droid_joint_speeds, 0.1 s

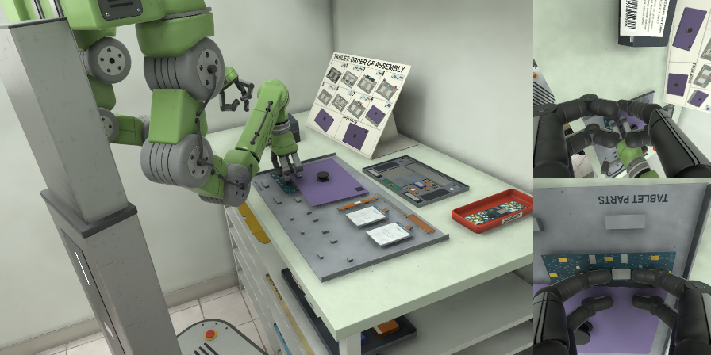R joints -19 -27 61 85 107 159 62, 410 -98 12, 6 -3 -100, 42 91 0, 22, tips 18 -19 131, 18 19 131, -18 19 131, -18 -19 131. L joints 4 -26 78 88 132 163 -94, 470 132 179, 35 -34 -87, 75 -45 48, 0, tips 0 0 147, 18 -11 108, -18 -11 108, -18 11 109. Torso joints 666. Base. Camera -306 -848 540, 58 68 -45, 72 -68 -12

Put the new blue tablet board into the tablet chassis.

[0.00, -0.02, 0.04, -0.02, -0.02, 0.02, -0.02, 0.85, 0.000, 0.030, 0.000, 0.000, -0.029, -0.001, 0.000, -0.028, 0.000, 0.000, 0.031, 0.001, 0.00, 0.00, 0.00, 0.00, 0.00, 0.00, 0.00, 1.00, 0.000, 0.000, 0.000, 0.000, 0.000, 0.000, 0.000, 0.000, 0.000, 0.000, 0.000, 0.000, 0.000, 0.000, 0.000, 0.00]
